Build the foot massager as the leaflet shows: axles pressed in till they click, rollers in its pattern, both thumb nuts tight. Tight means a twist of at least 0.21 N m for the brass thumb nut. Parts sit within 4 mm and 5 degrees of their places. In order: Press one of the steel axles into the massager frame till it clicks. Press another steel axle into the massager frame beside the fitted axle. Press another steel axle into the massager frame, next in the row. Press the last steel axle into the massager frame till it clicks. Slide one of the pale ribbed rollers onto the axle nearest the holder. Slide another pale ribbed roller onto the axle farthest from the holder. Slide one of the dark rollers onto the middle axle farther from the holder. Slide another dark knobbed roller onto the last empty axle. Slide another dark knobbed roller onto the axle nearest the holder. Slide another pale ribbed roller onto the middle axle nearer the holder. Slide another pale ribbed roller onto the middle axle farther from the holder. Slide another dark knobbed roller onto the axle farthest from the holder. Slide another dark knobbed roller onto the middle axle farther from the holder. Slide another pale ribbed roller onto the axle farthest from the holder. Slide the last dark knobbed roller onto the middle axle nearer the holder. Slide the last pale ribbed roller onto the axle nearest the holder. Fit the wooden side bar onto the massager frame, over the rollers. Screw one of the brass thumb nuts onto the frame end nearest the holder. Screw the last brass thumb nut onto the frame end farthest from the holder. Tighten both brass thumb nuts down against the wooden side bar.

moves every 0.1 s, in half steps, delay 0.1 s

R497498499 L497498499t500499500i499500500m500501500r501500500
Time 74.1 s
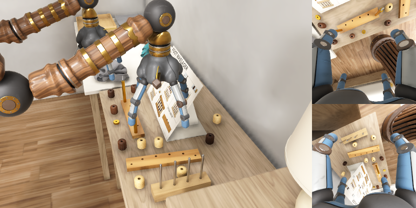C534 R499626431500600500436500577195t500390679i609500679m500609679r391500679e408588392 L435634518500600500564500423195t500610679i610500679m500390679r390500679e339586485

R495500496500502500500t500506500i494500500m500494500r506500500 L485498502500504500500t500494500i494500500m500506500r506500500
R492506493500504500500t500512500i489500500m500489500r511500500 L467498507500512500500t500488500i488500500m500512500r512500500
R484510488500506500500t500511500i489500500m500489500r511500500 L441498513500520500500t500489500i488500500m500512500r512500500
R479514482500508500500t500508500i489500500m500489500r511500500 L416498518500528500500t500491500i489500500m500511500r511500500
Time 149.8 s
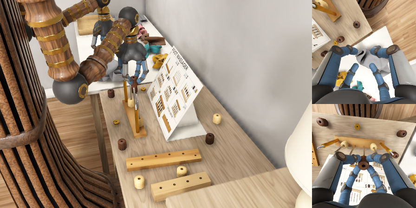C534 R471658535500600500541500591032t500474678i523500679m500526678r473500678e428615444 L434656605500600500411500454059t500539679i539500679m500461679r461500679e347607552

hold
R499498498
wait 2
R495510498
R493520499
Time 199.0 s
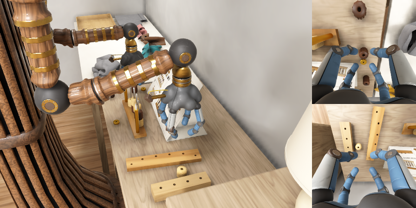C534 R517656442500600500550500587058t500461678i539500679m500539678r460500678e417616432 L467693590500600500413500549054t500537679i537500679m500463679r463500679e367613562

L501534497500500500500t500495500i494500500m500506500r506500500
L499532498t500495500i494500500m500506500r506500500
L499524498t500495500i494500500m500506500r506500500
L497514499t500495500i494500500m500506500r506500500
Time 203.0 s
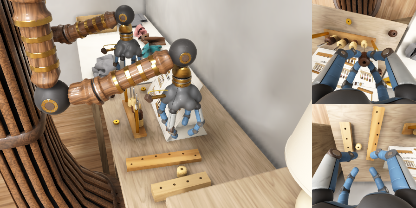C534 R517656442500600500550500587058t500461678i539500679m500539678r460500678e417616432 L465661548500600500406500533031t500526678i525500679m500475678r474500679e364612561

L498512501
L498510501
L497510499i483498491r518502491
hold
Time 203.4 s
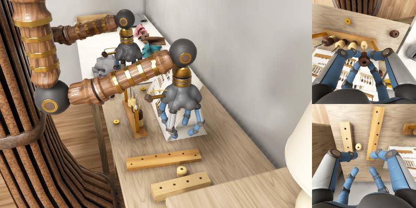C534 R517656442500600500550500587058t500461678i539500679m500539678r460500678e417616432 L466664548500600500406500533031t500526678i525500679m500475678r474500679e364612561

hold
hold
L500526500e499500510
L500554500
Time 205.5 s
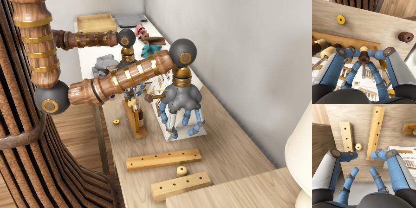C534 R517656442500600500550500587058t500461678i539500679m500539678r460500678e417616432 L465682548500600500406500533047t500534679i532500679m500468679r467500679e362612562

L489412509500502500500r494500500
L480410518500504500500
L470418528501506502500
L459438541501508502500i501500500
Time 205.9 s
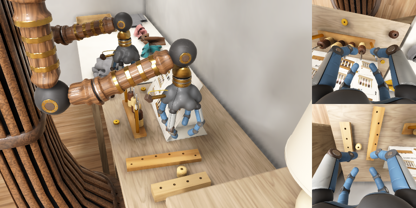C534 R517656442500600500550500587058t500461678i539500679m500539678r460500678e417616432 L462663552501600500406501535058t500539679i538500679m500461679r461500679e359611563

L449460552501510502500
L437486563501510502500e439474525
L429508570500512500500e427466530
L430532567500512500500
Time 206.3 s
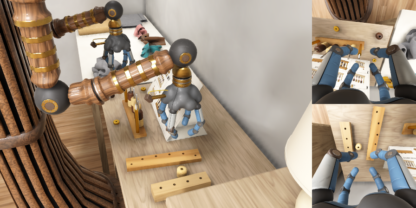C534 R517656442500600500550500587058t500461678i539500679m500539678r460500678e417616432 L451659563501600500409500542058t500539679i539500679m500461679r461500679e350607566

L438552560500510500500
L451570548500508500500
L463584537503506501500
R499500498 L476590523
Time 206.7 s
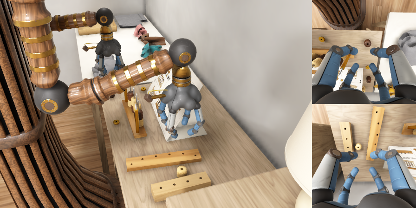C534 R516656443500600500550500587058t500461678i539500679m500539678r460500678e417616432 L439672576500600499412500548058t500539679i539500679m500461679r461500679e336600570

L485588511502502499500
L493568504
L497546499
L497524499
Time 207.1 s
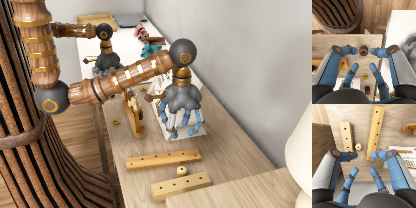C534 R517656442500600500550500587058t500461678i539500679m500539678r460500678e417616432 L436689579500600500413500550058t500539679i539500679m500461679r461500679e334599571

hold
L499500498
hold
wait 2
L496510497t500495500i495500500m500505500r505500500
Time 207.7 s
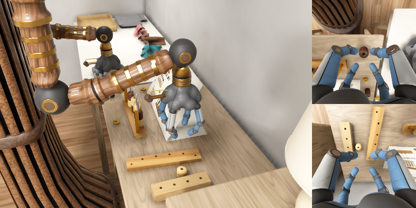C534 R516656442500600500550500587058t500461678i539500679m500539678r460500678e417616432 L436691579500600501413500550058t500539679i539500679m500461679r461500679e335599570

L495522496497500499500
L496530497t500495500i494500500m500505500r505500500
L497534499500498500500t500495500i494500500m500505500r506500500
L499530498t500495500i494500500m500505500r506500500
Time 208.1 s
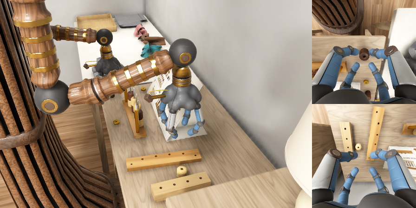C534 R516656442500600500550500587058t500461678i539500679m500539678r460500678e417616432 L436696578500600499413500550049t500534679i535500679m500466679r465500679e335600570

L499524498t500495500i494500500m500505500r506500500
L499514498t500495500i494500500m500506500r506500500
L499506498t500495500i494500500m500505500r506500500
Lt500495500i494500500m500506500r506500500
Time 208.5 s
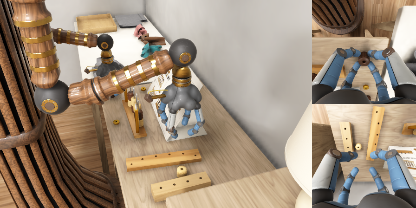C534 R517656442500600500550500587058t500461678i539500679m500539678r460500678e417616432 L436702578500600500413500549037t500528679i528500679m500472679r472500679e337601570

L498502501t500498499i495500498m500504498r505500498
Lt500494496i489500494m501511494r511500494
Lt500489494i483500490m501517490r517500490
Lt500488494i482499490m500518491r518500490
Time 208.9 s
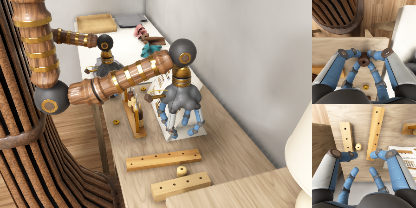C534 R516656442500600500550500587058t500461678i539500679m500539678r460500678e417616432 L436702578500600500413500549032t500526679i525501679m500474679r474500679e337601569

L497496499
L497478499
L499454498e490492510
L499428498r517501491
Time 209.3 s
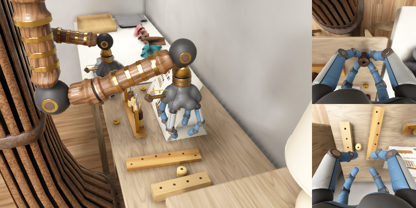C534 R517656442500600500550500587058t500461678i539500679m500539678r460500678e417616432 L436699578500600500413500549032t500526678i525501679m500474678r475500679e336600570

L500408496
L504398491
L510396485
L520400475
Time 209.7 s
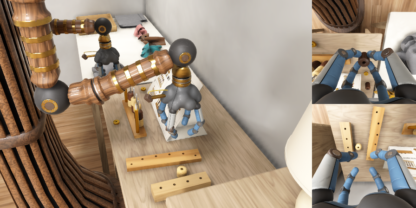C534 R516656442500600500550500587058t500461678i539500679m500539678r460500678e417616432 L437678577501600500413501549032t500526678i525501679m499475678r475500679e333598571

L530408464
L539422451
L548438439
L558458428
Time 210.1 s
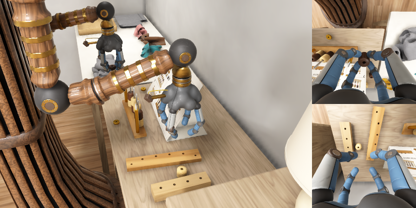C534 R517656442500600500550500587058t500461678i539500679m500539678r460500678e417616432 L446658566501600500413501549032t500526678i525501679m499475678r475500679e342604569

L565476420
L567488416
L567494416
L564500418
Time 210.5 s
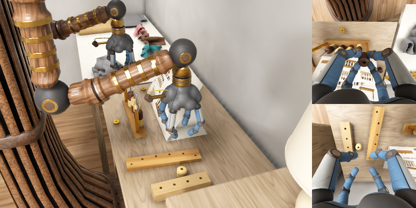C534 R517656442500600500550500587058t500461678i539500679m500539678r460500678e417616432 L459655551500600500413500549031t500526678i525501679m499475678r475500679e356610566

L558506424
L542510444
L528514464
L512514484
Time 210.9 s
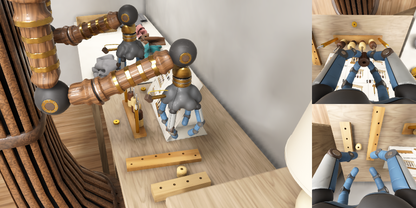C534 R517656442500600500550500587058t500461678i539500679m500539678r460500678e417616432 L471657536500600500413500549031t500526678i525501679m499475678r475500679e373614559

L501512497
L497508502
hold
L498500501
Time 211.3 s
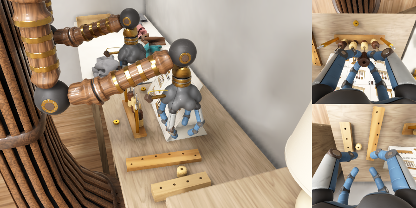C534 R516656442500600500550500587058t500461678i539500679m500539678r460500678e417616432 L471659535500600500413500549031t500526678i525501679m499475678r475500679e373614559

Li483498491m501516492r518502491
hold
hold
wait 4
L494508501
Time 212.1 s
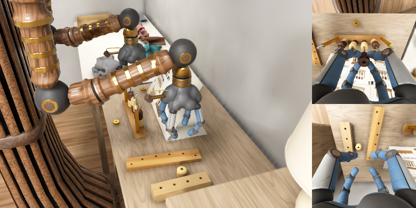C534 R517656442500600500550500587058t500461678i539500679m500539678r460500678e417616432 L471659535500600500413500549032t500526678i525501679m499474678r475500679e373614559

L492518502
L494516501
L496510500
L498510501
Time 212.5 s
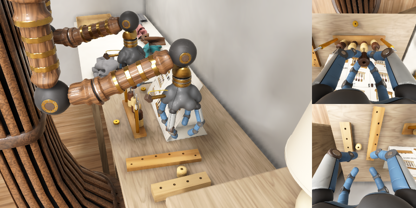C534 R516656442500600500550500587058t500461678i539500679m500539678r460500678e417616432 L471662535500600500413500549032t500526678i525501679m499474678r475500679e372614560

L498516501
L497534499e496498509
L497552499
L496556500
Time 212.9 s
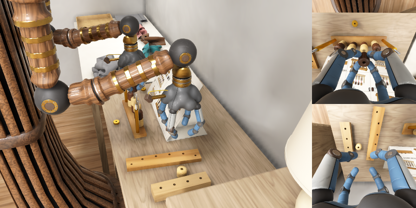C534 R517656442500600500550500587058t500461678i539500679m500539678r460500678e417616432 L471670535500600500413500549032t500526678i525501679m499474678r475500679e371614561

L497548502
L497528499
L497508499
hold
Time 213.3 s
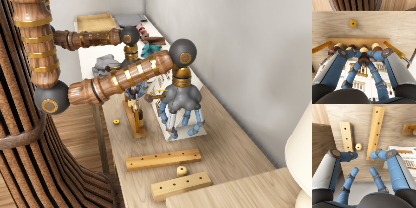C534 R517656442500600500550500587058t500461678i539500679m500539678r460500678e417616432 L470678535500600500413500549032t500525678i525501679m499474678r475500679e370613561

hold
Lt500494497i491499496m501508496r509501496
L498500501t500501500i499500500m500501500r501500500
Li501500500m500499500r499500500
L497498499t500502500i501500500m500499500r499500500
L497496499i502500499m500498499r498500499
L498492501t500503499i502500499m500498499r498500499
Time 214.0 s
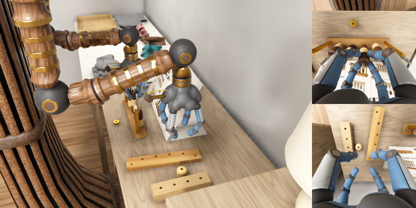C534 R517656442500600500550500587058t500461678i539500679m500539678r460500678e417616432 L470677535500600500413500549036t500528679i527501679m499472679r473500679e370613562

L498478501t500508500i509500500m500491500r491500500
L499460503t500510500i512499500m500489500r489500500
L499440514500502500500
L499430531i505499500
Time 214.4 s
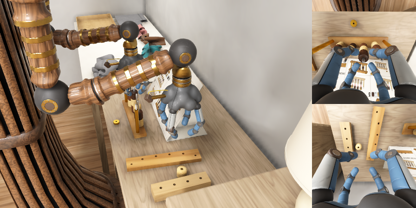C534 R517656442500600500550500587058t500461678i539500679m500539678r460500678e417616432 L470671536500600500413501549054t500537678i536500679m499463678r464500679e370613561

L500434553t500502500
L503444574501502502500
L509458589500504500500m501500500
L514470598500504500500
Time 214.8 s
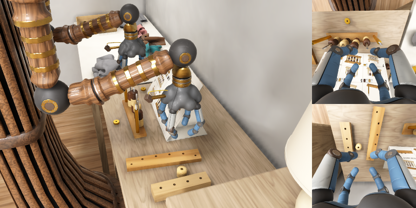C534 R516656442500600500550500587058t500461678i539500679m500539678r460500678e417616432 L471657549501600499414501551059t500539678i539500679m499460678r461500679e371614561

L519480602502504499500
L525488601
L531494600503504498500
L538498596
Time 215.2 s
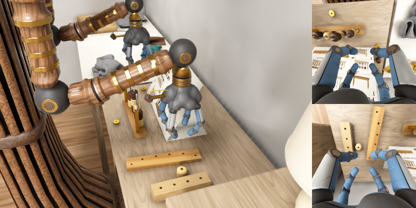C534 R517656442500600500550500587058t500461678i539500679m500539678r460500678e417616432 L477653572501600499415502553059t500539678i539500679m500461678r461500679e376615559

L545498592503504501500
L551498591
L558500587503502498500
L562500582503504498500
